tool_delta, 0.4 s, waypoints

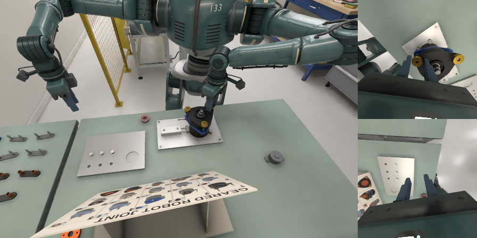R -387 413 428, -1 100 -1, -40 1 92, 33. L 130 477 481, 1 100 0, -62 0 -78, 31. Base. Camera 605, -1 76 65, 100 1 0

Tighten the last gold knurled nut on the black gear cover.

R500500500 L500500501500501396500 B500500500
